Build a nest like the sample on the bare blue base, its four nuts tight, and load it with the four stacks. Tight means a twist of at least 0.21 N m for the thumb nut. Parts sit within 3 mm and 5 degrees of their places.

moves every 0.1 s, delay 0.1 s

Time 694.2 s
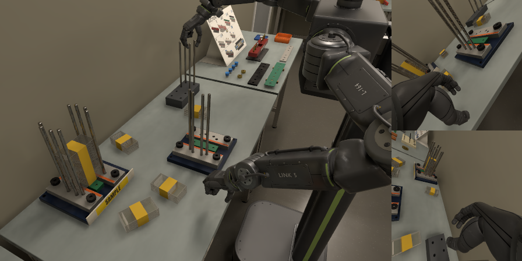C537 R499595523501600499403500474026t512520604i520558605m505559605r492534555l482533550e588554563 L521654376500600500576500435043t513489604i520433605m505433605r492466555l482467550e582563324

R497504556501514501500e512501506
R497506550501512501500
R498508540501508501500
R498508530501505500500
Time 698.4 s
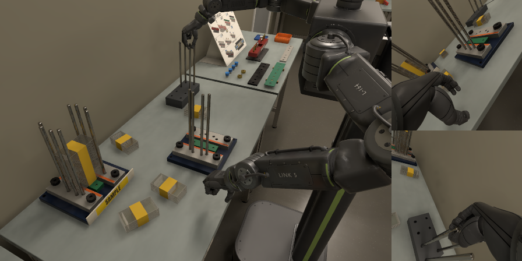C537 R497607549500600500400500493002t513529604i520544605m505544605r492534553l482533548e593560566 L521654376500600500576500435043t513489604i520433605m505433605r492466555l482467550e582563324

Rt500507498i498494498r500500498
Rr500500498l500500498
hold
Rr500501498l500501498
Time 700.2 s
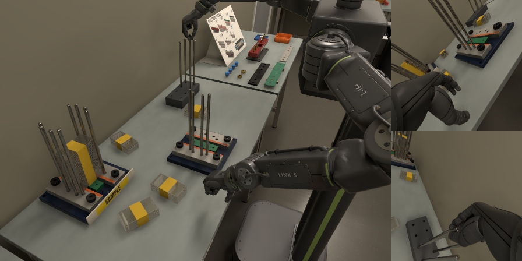C537 R497595549500600500400500493001t513530604i520544606m505542606r492536548l482535544e593555566 L521654376500600500576500435043t513489604i520433605m505433605r492466555l482467550e582563324

R504488491500498500500
R505491486500497500500
R507494480499497500500
R509497474499496500500
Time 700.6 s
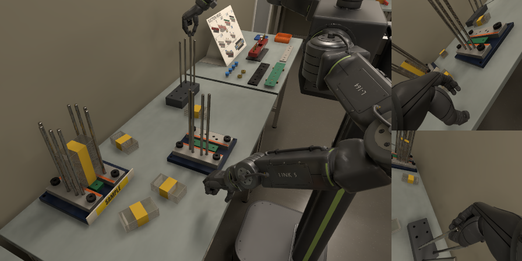C537 R498591546500600500400500491001t513530604i520544606m505542606r492536548l482535544e593553566 L521654376500600500576500435043t513489604i520433605m505433605r492466555l482467550e582563324

R511498467499495500500
R512499462500494500500
R513499457500494500500
R513499454500493500500e494495497
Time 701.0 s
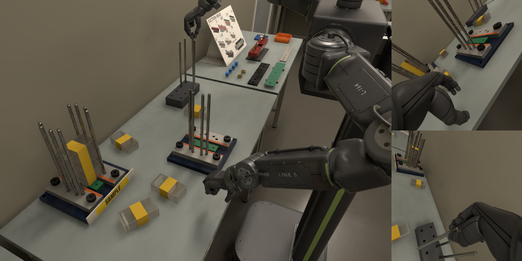C537 R501591536500600500401500486001t513530604i520544606m505542606r492536548l482535544e594553566 L521654376500600500576500435043t513489604i520433605m505433605r492466555l482467550e582563324

R514499453500493500500e493494496
R514498453499492500500e491494495
R515498453499492500500
R515498453499493500500
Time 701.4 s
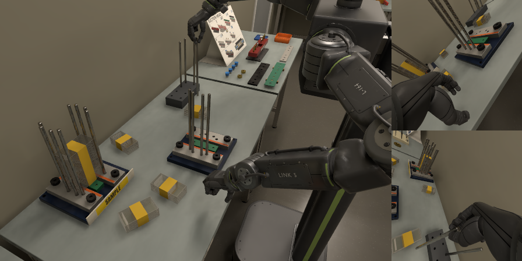C537 R505591520500600500402500478001t513530604i520544606m505542606r492536548l482535544e592551565 L521654376500600500576500435043t513489604i520433605m505433605r492466555l482467550e582563324

R515499453500493500500
R514499453500493500500t501508498m500498498
R514499453500492500500
R515499454499492500500
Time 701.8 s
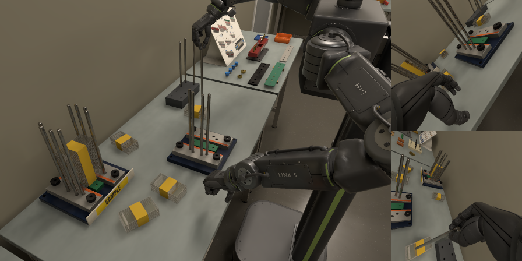C537 R509590503500600500405500470001t513530604i520544606m505542606r492536548l482535544e587550562 L521654376500600500576500435043t513489604i520433605m505433605r492466555l482467550e582563324

R515500454499492499500e481494486
R515501453499493499500
R515500453500493500500
R514499453500493500500
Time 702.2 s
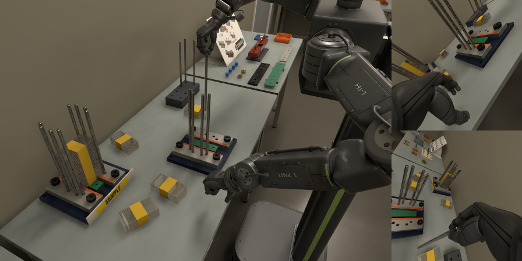C537 R514591487501600500408500461001t513530605i520544606m506543605r492536548l482535544e580549557 L521654376500600500576500435043t513489604i520433605m505433605r492466555l482467550e582563324

R514499452500492500500
R513500452499493500500
R512501453499493500500
R511503456499493500500
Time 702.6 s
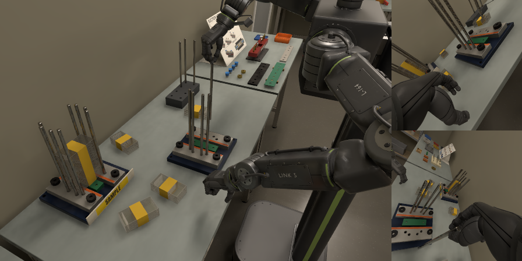C537 R518591470501600500412501453001t513530605i520545606m506543605r492536548l482535544e572547550 L521654376500600500576500435043t513489604i520433605m505433605r492466555l482467550e582563324

R510505461500494500500e479498475
R509507467500495501500e483499478
R507508474500496501500e486501482
R506509480499497500500e489504486
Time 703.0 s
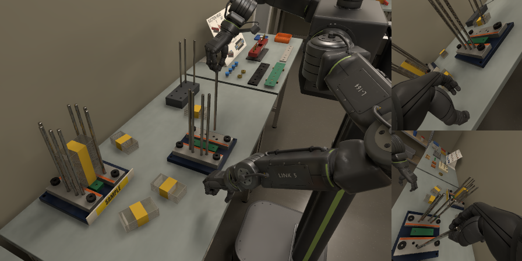C537 R521593456501600500415501447001t513530605i520545606m506543605r492536548l482535544e564547541 L521654376500600500576500435043t513489604i520433605m505433605r492466555l482467550e582563324

R504507486499498500500
R504505491
R503503496500499500500
hold
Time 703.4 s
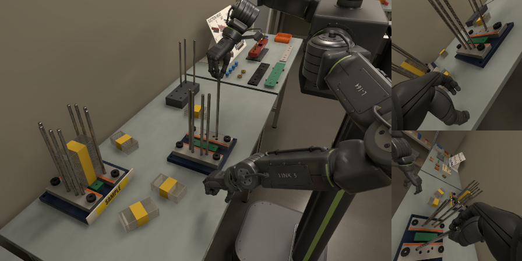C537 R523596450500600500417500445001t513530605i520545606m506543605r492536548l482535544e561548537 L521654376500600500576500435043t513489604i520433605m505433605r492466555l482467550e582563324

hold
hold
hold
hold
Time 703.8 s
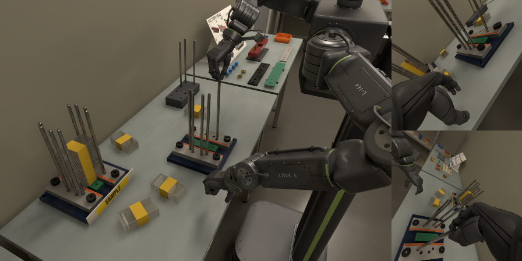C537 R523596450501600500417501444001t513530605i520545606m506543605r492536548l482535544e561548537 L521654376500600500576500435043t513489604i520433605m505433605r492466555l482467550e582563324

hold
hold
hold
hold
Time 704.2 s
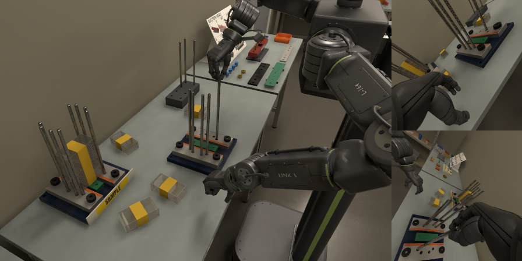C537 R523596450501600500417501444001t513530605i520545606m506543605r492536548l482535544e561548537 L521654376500600500576500435043t513489604i520433605m505433605r492466555l482467550e582563324

hold
R501500502
R501502503
R500503504t502508497m499498499
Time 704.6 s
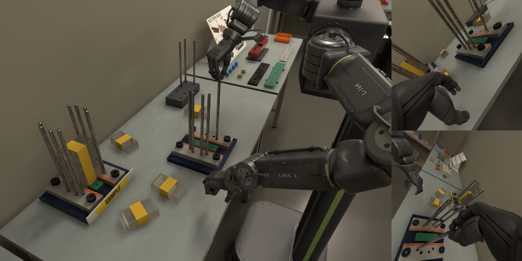C537 R523596450501600500417501444001t513530605i520545606m506543605r492536548l482535544e561548537 L521654376500600500576500435043t513489604i520433605m505433605r492466555l482467550e582563324

R501502504
R501501504
hold
hold
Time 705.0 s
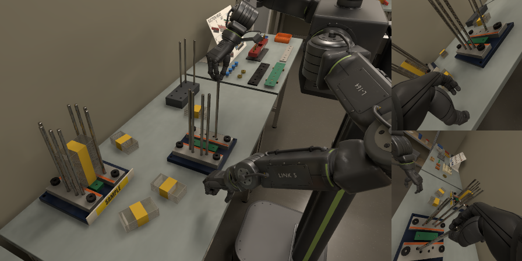C537 R522597451501600500417501444000t513531604i520545606m505543605r492536548l482535544e561549538 L521654376500600500576500435043t513489604i520433605m505433605r492466555l482467550e582563324

hold
hold
hold
hold
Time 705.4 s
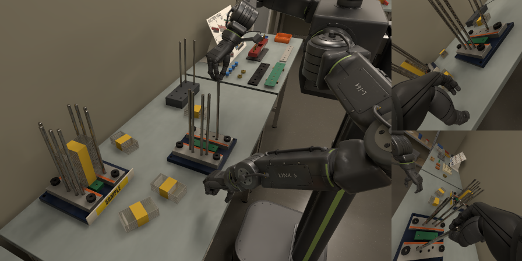C537 R522598451501600500417501444000t513531604i520545606m505543605r492536548l482535544e561549538 L521654376500600500576500435043t513489604i520433605m505433605r492466555l482467550e582563324

hold
hold
hold
hold
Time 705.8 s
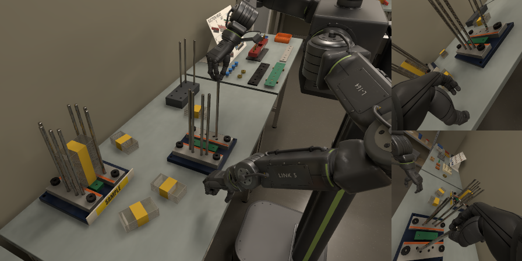C537 R522598451501600500417501444000t513531604i520545606m505543605r492536548l482535544e561549538 L521654376500600500576500435043t513489604i520433605m505433605r492466555l482467550e582563324

hold
hold
Rt501507498i498493497m500499500
hold
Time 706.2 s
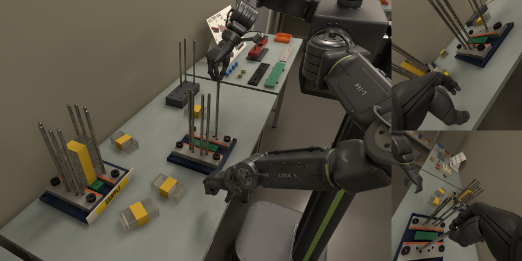C537 R522598451501600500417501444000t513531604i520545606m505543605r492536548l482535544e561549538 L521654376500600500576500435043t513489604i520433605m505433605r492466555l482467550e582563324

hold
hold
hold
hold
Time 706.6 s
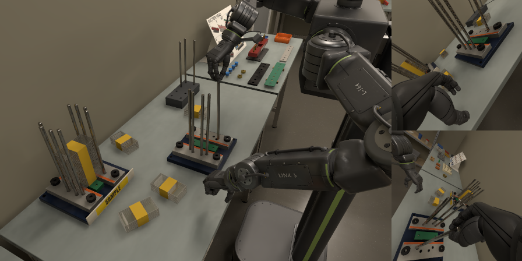C537 R522598451501600500417501444001t513531604i520544605m505543606r492536548l482535544e561549538 L521654376500600500576500435043t513489604i520433605m505433605r492466555l482467550e582563324

hold
hold
hold
hold
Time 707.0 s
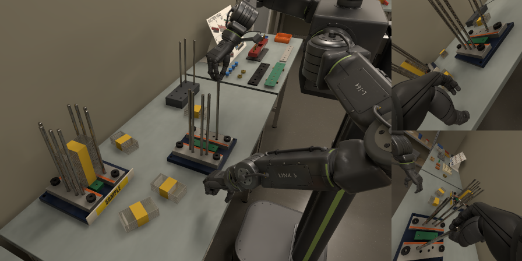C537 R522598451501600500417501444000t513531604i520544605m505543606r492536548l482535544e561549538 L521654376500600500576500435043t513489604i520433605m505433605r492466555l482467550e582563324

hold
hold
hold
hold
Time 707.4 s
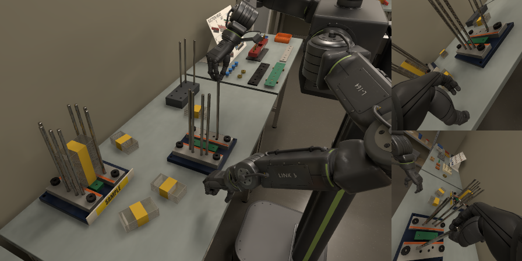C537 R522598451501600500417501444000t513531604i520544605m505543606r492536548l482535544e561549538 L521654376500600500576500435043t513489604i520433605m505433605r492466555l482467550e582563324

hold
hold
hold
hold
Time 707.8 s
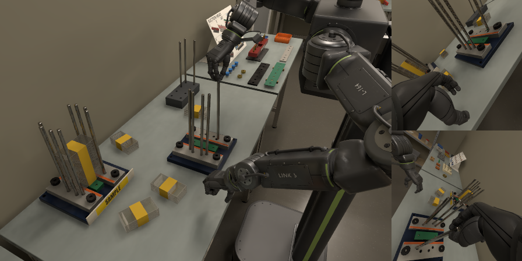C537 R522598451501600500417501444000t513531604i520544605m505543606r492536548l482535544e561549538 L521654376500600500576500435043t513489604i520433605m505433605r492466555l482467550e582563324

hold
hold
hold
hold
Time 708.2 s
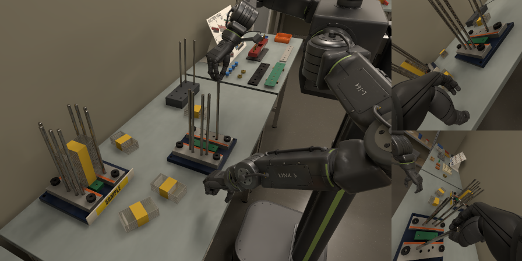C537 R522598451501600500417501444000t513531604i520544605m505543606r492536548l482535544e561549538 L521654376500600500576500435043t513489604i520433605m505433605r492466555l482467550e582563324

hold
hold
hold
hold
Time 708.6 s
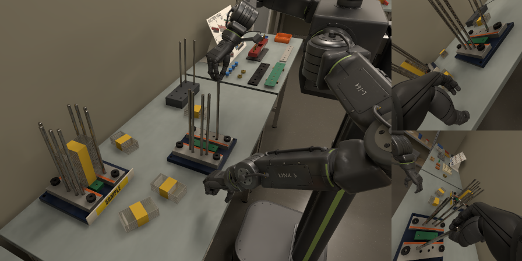C537 R522598451501600500417501444000t513531604i520544605m505543606r492536548l482535544e561549538 L521654376500600500576500435043t513489604i520433605m505433605r492466555l482467550e582563324

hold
Rt501507498m500497499
hold
hold
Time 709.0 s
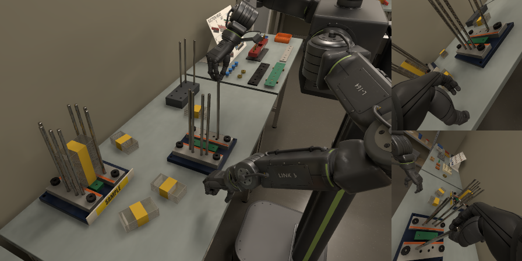C537 R522598451501600500417501444000t513530604i520544605m505543606r492536548l482535544e561549538 L521654376500600500576500435043t513489604i520433605m505433605r492466555l482467550e582563324

hold
hold
hold
hold
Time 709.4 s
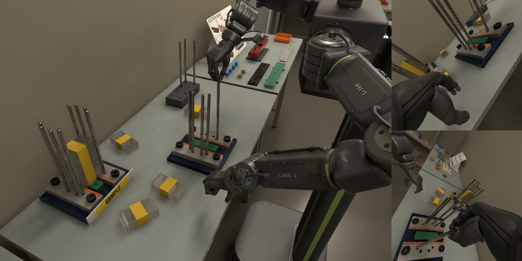C537 R522598451501600500417501444000t513530604i520544605m505543606r492536548l482535544e561549538 L521654376500600500576500435043t513489604i520433605m505433605r492466555l482467550e582563324

hold
hold
hold
hold
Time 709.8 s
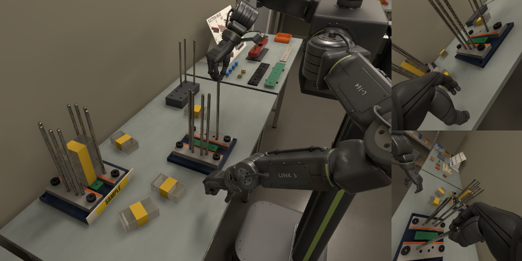C537 R522598451501600500417501444000t513530604i520544605m505543606r492536548l482535544e561549538 L521654376500600500576500435043t513489604i520433605m505433605r492466555l482467550e582563324

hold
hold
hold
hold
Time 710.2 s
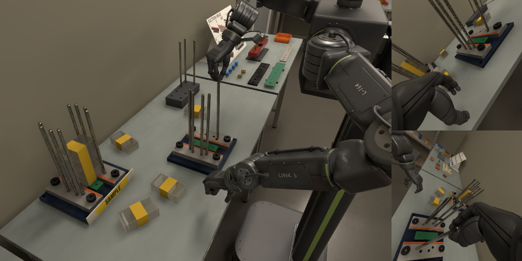C537 R522598451501600500417501444000t513530604i520544605m505543606r492536548l482535544e561549538 L521654376500600500576500435043t513489604i520433605m505433605r492466555l482467550e582563324

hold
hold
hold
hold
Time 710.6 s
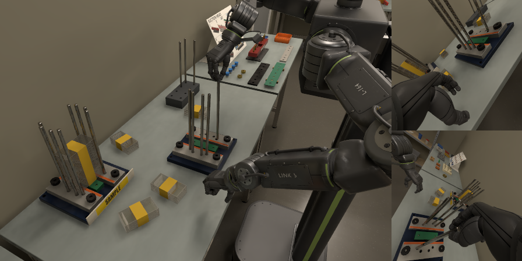C537 R522598451501600500417501444000t513530604i520544605m505543606r492536548l482535544e561549538 L521654376500600500576500435043t513489604i520433605m505433605r492466555l482467550e582563324

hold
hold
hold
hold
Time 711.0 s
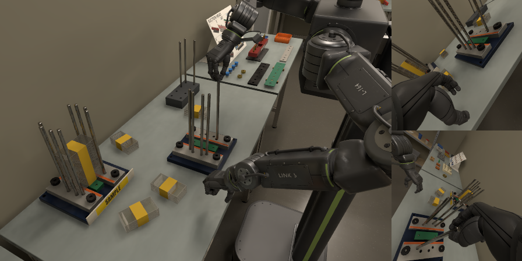C537 R522598451501600500417501444000t513530604i520544605m505543606r492536548l482535544e561549538 L521654376500600500576500435043t513489604i520433605m505433605r492466555l482467550e582563324

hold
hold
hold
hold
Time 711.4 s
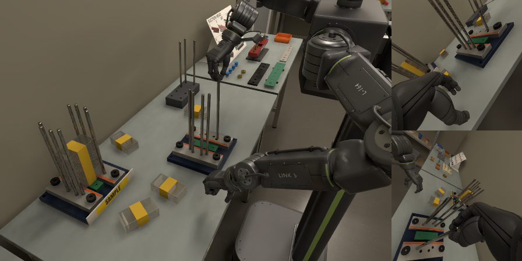C537 R522598451501600500417501444000t513530604i520544605m505543606r492536548l482535544e561549538 L521654376500600500576500435043t513489604i520433605m505433605r492466555l482467550e582563324

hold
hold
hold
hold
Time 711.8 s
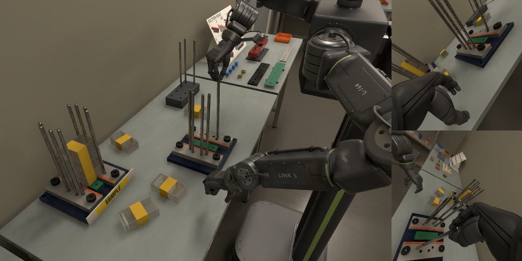C537 R522598451501600500417501444000t513530604i520544605m505543606r492536548l482535544e561549538 L521654376500600500576500435043t513489604i520433605m505433605r492466555l482467550e582563324

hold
R501499500i499495498
hold
hold
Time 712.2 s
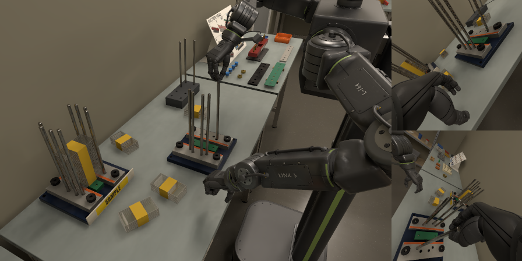C537 R522598451501600500417501444000t513530604i520544605m505543606r492536548l482535544e561549538 L521654376500600500576500435043t513489604i520433605m505433605r492466555l482467550e582563324

R501499501
hold
R500499502
hold
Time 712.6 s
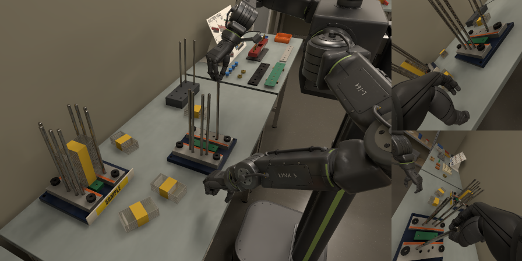C537 R522598451501600500417501444000t513530604i521544605m505543606r492536548l482535544e561549538 L521654376500600500576500435043t513489604i520433605m505433605r492466555l482467550e582563324

hold
R501500501
hold
hold
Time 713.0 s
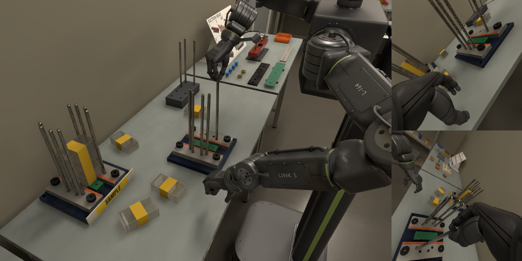C537 R522598451501600500417501444000t513530604i521544605m505543606r492536548l482535544e561549538 L521654376500600500576500435043t513489604i520433605m505433605r492466555l482467550e582563324

R501499501
hold
hold
hold
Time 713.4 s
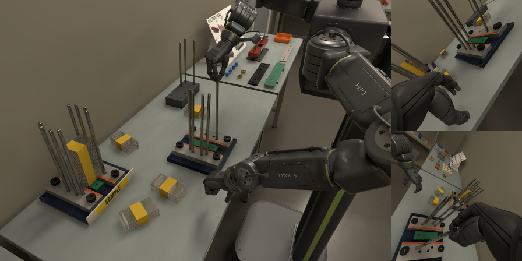C537 R521598451501600500417501444000t513530604i521544605m505543606r492536548l482535544e561549538 L521654376500600500576500435043t513489604i520433605m505433605r492466555l482467550e582563324

hold
hold
hold
hold
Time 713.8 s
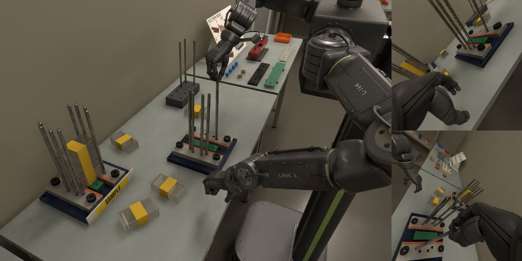C537 R521598451501600500417501444000t513530604i521544605m505543606r492536548l482535544e561549538 L521654376500600500576500435043t513489604i520433605m505433605r492466555l482467550e582563324

hold
hold
hold
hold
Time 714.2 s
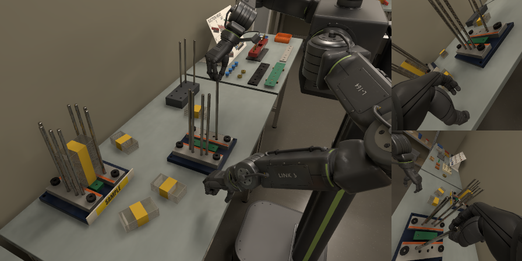C537 R521598451501600500417501444000t513530604i521544605m505543606r492536548l482535544e561549538 L521654376500600500576500435043t513489604i520433605m505433605r492466555l482467550e582563324

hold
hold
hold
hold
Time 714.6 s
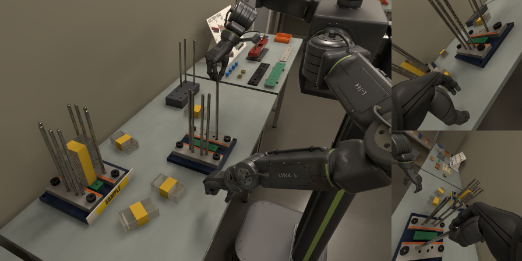C537 R521598451501600500417501444000t513530604i521544605m505543606r492536548l482535544e561549538 L521654376500600500576500435043t513489604i520433605m505433605r492466555l482467550e582563324

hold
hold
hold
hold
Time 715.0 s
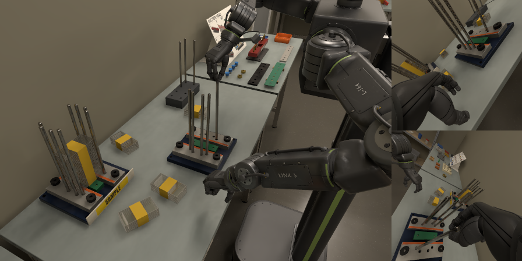C537 R521598451501600500417501444000t513530604i521544605m505543606r492536548l482535544e561549538 L521654376500600500576500435043t513489604i520433605m505433605r492466555l482467550e582563324

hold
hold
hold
R501500500
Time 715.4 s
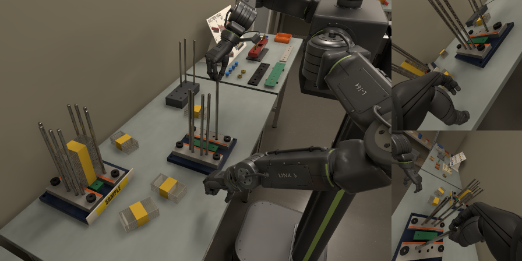C537 R521598451501600500417501444000t513530604i521544605m505543606r492536548l482535544e561549538 L521654376500600500576500435043t513489604i520433605m505433605r492466555l482467550e582563324

R501501500
R501502500
R502502500
R502503500
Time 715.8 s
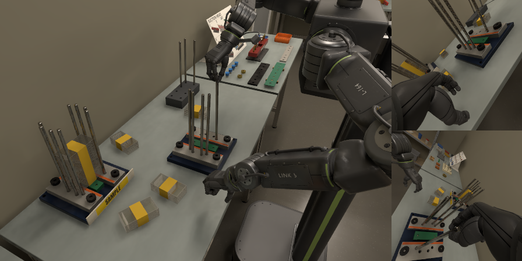C537 R521599451501600500417501444000t513530604i521544605m505543606r492536548l482535544e561550538 L521654376500600500576500435043t513489604i520433605m505433605r492466555l482467550e582563324

R503504500
R503504500m500496498
R505504500
R506503500
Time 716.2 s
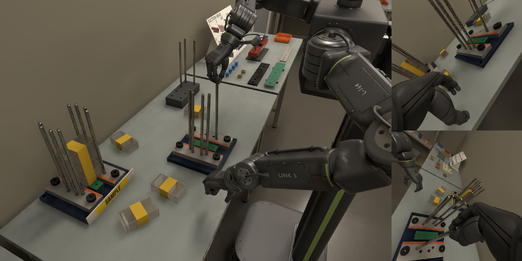C537 R522600451501600500417501444000t513533604i520542605m505542605r492536548l483535543e561551538 L521654376500600500576500435043t513489604i520433605m505433605r492466555l482467550e582563324

R507503501
R507503500
R507504500
R506504500
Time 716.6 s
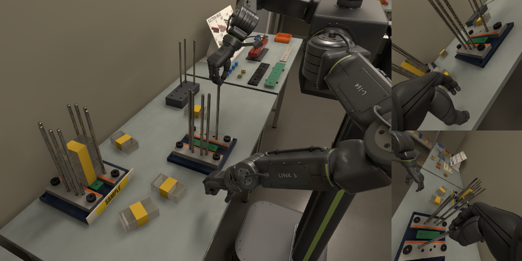C537 R523602451501600500417500444000t513533604i520542605m505541605r492536548l483535543e561552538 L521654376500600500576500435043t513489604i520433605m505433605r492466555l482467550e582563324

R504504500
R502503501
R502502500
hold
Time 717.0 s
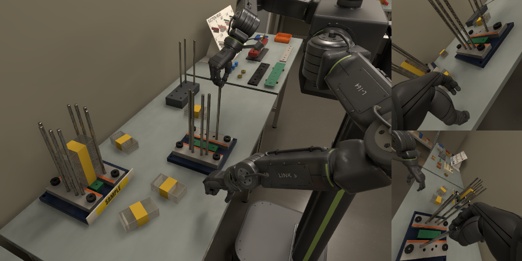C537 R524603451501600500417500444000t514533604i520542605m505540605r492536548l483535543e561552538 L521654376500600500576500435043t513489604i520433605m505433605r492466555l482467550e582563324

hold
R501501501
hold
hold
hold
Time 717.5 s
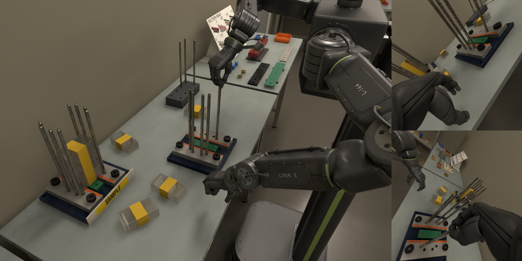C537 R524603451501600500417501444000t514534603i520541604m505539604r492536548l483535543e561553538 L521654376500600500576500435043t513489604i520433605m505433605r492466555l482467550e582563324

Ri499498500
Rt499500500i500502501m500504501r500499501l500499502
Rt499493501i501509501m501511501r500499504l500499504
Rt499488501i500513500m500513501r500498507l500498506
Rt499489501i501510499m500514500
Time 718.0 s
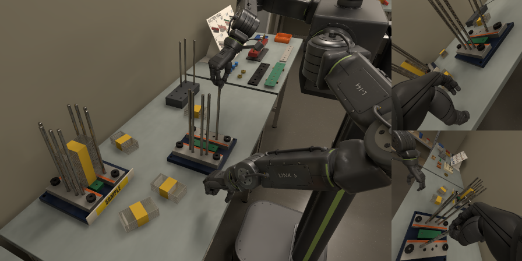C537 R524603451501600500417501444000t513533603i520544606m505543604r492535550l483534545e561553538 L521654376500600500576500435043t513489604i520433605m505433605r492466555l482467550e582563324

Ri499509500m500509501
Ri500504500m500505500
hold
Rt500499500
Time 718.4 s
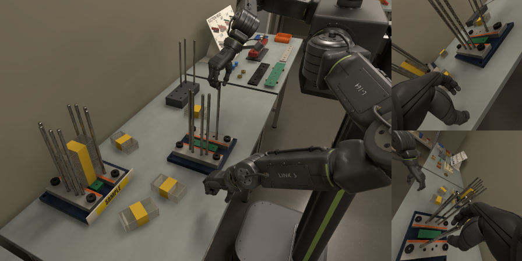C537 R524603451501600500417501444021t512523604i520556605m505557605r492533555l483532550e561553538 L521654376500600500576500435043t513489604i520433605m505433605r492466555l482467550e582563324

hold
hold
hold
hold
